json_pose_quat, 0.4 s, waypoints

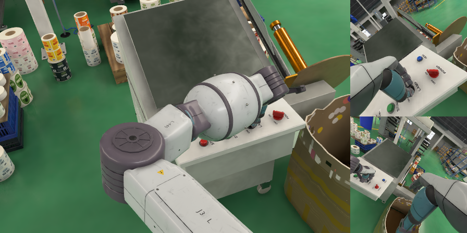R 677 -313 1106, 0 0 -100, 100 0 0, 119, tips 21 -14 152, 30 130 154, 6 130 155. L 852 -25 794, 0 3 -100, -100 8 0, 6, tips 22 -43 153, 30 -71 155, 6 -67 154. Camera 108 396 1581, 73 -16 -66, -31 -94 -11
{"right": {"position": [0.677, -0.313, 1.106], "rotation": [0.000, 0.707, 0.707, 0.001], "gripper": 0.119, "thumb": [0.021, -0.014, 0.152], "index": [0.030, 0.130, 0.154], "middle": [0.006, 0.130, 0.155]}, "left": {"position": [0.852, -0.025, 0.794], "rotation": [0.010, -0.678, 0.735, 0.008], "gripper": 0.006, "thumb": [0.022, -0.043, 0.153], "index": [0.030, -0.071, 0.155], "middle": [0.006, -0.067, 0.154]}}

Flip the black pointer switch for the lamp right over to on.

{"right": {"rotation": [0.000, 0.707, 0.707, 0.000]}, "left": {"position": [0.849, -0.024, 0.795], "rotation": [0.007, -0.427, 0.904, -0.001], "gripper": 0.000, "thumb": [0.024, -0.067, 0.145], "index": [0.029, -0.055, 0.149], "middle": [0.006, -0.061, 0.151]}}
